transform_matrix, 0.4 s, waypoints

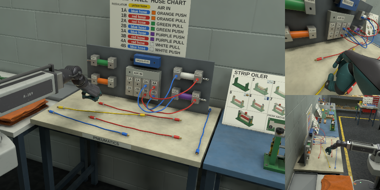R 686 2 77, 21 36 -91, 72 -69 -10, 6, tips 18 30 104, 18 66 105, 6 36 87, -9 32 78, -18 32 70. Base. Camera -456 -975 719, 80 46 -38, 51 -86 4
matrix: 0.665 0.716 0.214 0.686 0.627 -0.691 0.360 0.002 0.405 -0.105 -0.908 0.077; gripper: 0.006; thumb: 0.018 0.030 0.104; index: 0.018 0.066 0.105; middle: 0.006 0.036 0.087; ring: -0.009 0.032 0.078; little: -0.018 0.032 0.070
base: 0.000 0.000 0.000

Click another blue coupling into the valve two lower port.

matrix: 0.875 0.329 0.354 0.679 0.267 -0.940 0.213 -0.074 0.403 -0.092 -0.911 0.082; middle: 0.006 0.037 0.087; ring: -0.009 0.031 0.078
